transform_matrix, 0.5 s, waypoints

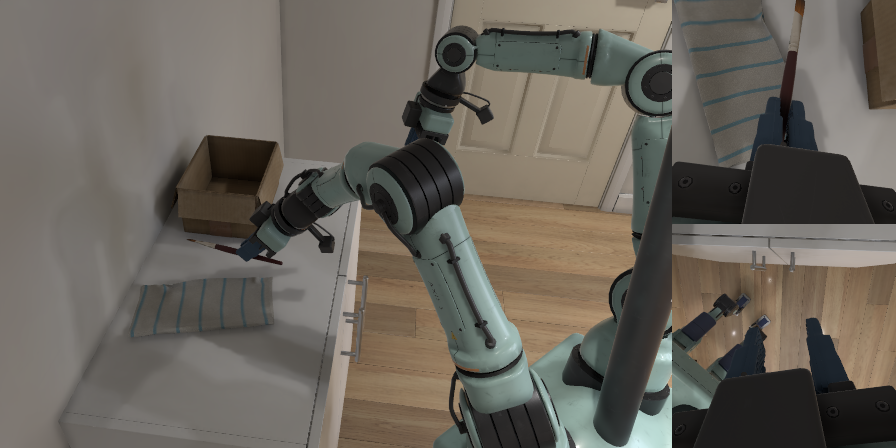R 374 -57 251, 10 23 -97, 85 -53 -4, 40. L 481 238 116, 53 36 -77, 56 -83 1, 9. Camera -256 629 877, 59 -48 -64, -61 -79 3
right matrix: 0.525 0.845 0.097 0.374 0.816 -0.533 0.226 -0.057 0.243 -0.040 -0.969 0.251; gripper: 0.040
left matrix: 0.633 0.562 0.532 0.481 0.436 -0.827 0.356 0.238 0.640 0.007 -0.768 0.116; gripper: 0.009

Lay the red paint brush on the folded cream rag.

right matrix: 0.525 0.845 0.097 0.374 0.816 -0.533 0.226 -0.056 0.243 -0.040 -0.969 0.251
left matrix: 0.462 0.798 0.387 0.486 0.612 -0.603 0.512 0.300 0.642 0.000 -0.767 0.039; gripper: 0.000
